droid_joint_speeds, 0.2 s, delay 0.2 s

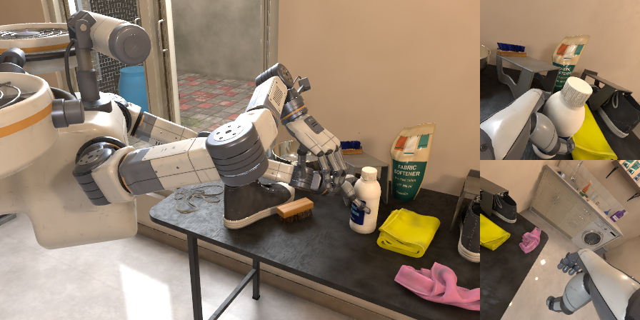R joints 110 35 -91 98 -108 110 -77, 490 -169 290, 0 0 -100, 67 -74 0, 58, tips 15 11 124, 21 83 125, 4 83 125, -12 84 122, -28 86 109. L joints 62 -8 -51 22 -17 -29 136, 734 13 85, 65 -53 -54, -63 -78 0, 72, tips 15 -5 124, 21 -99 125, 4 -86 125, -12 -91 122, -28 -80 109. Torso joints 479. Camera 144 -908 711, 21 88 -43, 97 -24 -2

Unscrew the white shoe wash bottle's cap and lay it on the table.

[0.00, 0.00, 0.00, 0.00, 0.00, 0.00, 0.00, 0.40, 0.000, 0.000, 0.000, 0.000, 0.000, 0.000, 0.000, 0.000, 0.000, 0.000, 0.000, 0.000, 0.000, 0.000, 0.000, 0.00, 0.00, 0.00, 0.00, 0.00, 0.00, 0.00, 0.50, 0.013, -0.153, -0.035, -0.005, 0.088, 0.006, 0.003, 0.048, -0.007, 0.000, 0.024, 0.000, 0.002, -0.010, -0.003, 0.000]
